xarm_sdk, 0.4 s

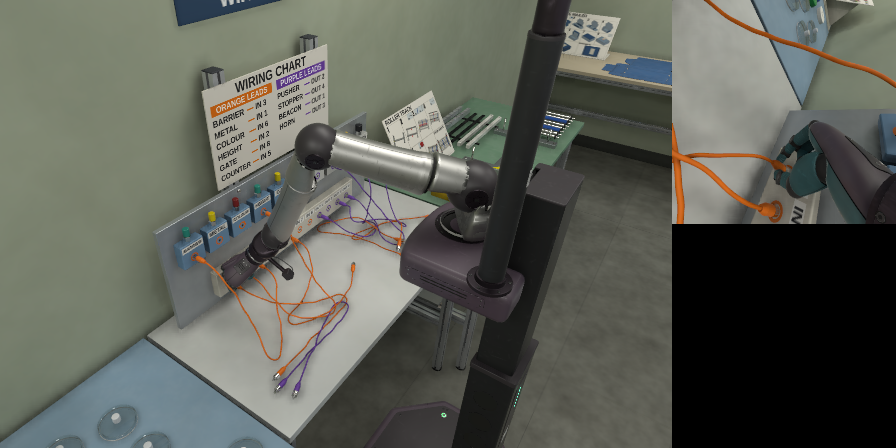R 620 241 79, 51 -23 -83, 19 97 -15, 2, tips 13 33 124, 18 56 125, 6 45 62, -10 43 56, -22 42 51. Base. Camera -252 930 1055, 49 -66 -58, -81 -59 0
arm.set_servo_cartesian([620.3, 241.4, 79.4, -169.7, 32.8, 174.6])
arm.set_gripper_position(20)
arm.move_thumb(12.9, 33.3, 123.8)
arm.move_index(18.0, 56.1, 125.1)
arm.move_middle(6.1, 45.1, 62.3)
arm.move_ring(-10.0, 43.2, 55.7)
arm.move_little(-21.9, 42.0, 50.6)
base.move(0.0, 0.0, 0.0)

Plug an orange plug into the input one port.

arm.set_servo_cartesian([628.5, 241.8, 83.4, -169.4, 30.9, 175.7])
arm.set_gripper_position(0)
arm.move_thumb(15.1, 58.5, 114.0)
arm.move_index(20.1, 33.1, 113.8)
arm.move_ring(-10.1, 43.5, 55.6)
arm.move_little(-21.5, 42.0, 50.6)
base.move(0.0, 0.1, 0.0)
